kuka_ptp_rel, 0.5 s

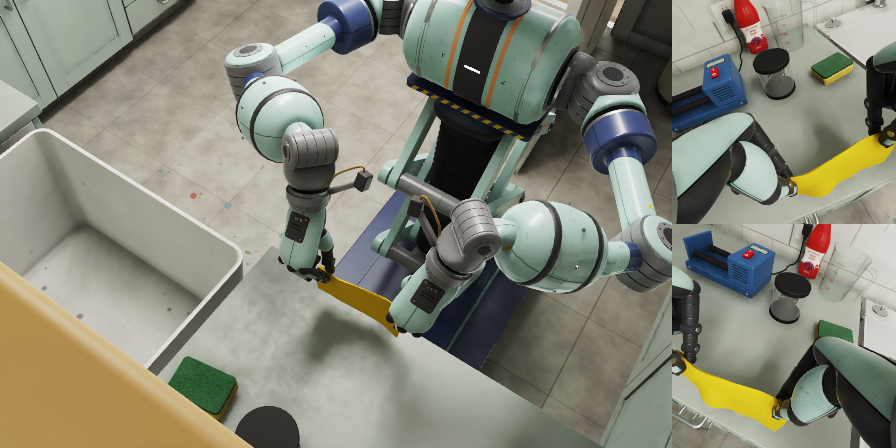R joints 94 16 -68 78 74 -90 63, 612 10 987, -24 24 -94, 97 4 -24, 0, tips 15 40 125, 16 55 126, 6 45 63, -10 43 56. L joints 92 36 -67 88 79 -91 59, 604 139 988, -23 -26 -94, -97 -4 25, 0, tips 16 -38 125, 16 -53 126, 6 -45 63, -11 -43 56. Torso joints 255. Camera 1048 314 1905, -47 -31 -83, -57 82 1

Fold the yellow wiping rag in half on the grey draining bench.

R: PTP_REL {A1 -1.77, A2 -3.13, A3 -0.19, A4 -9.79, A5 4.03, A6 -2.81, A7 -3.11}
L: PTP_REL {A1 -1.35, A2 -5.25, A3 -0.97, A4 -11.94, A5 4.14, A6 -3.25, A7 -6.78}
L: SET_ring({ring_x 0.1, ring_y -1.2, ring_z 0.0})
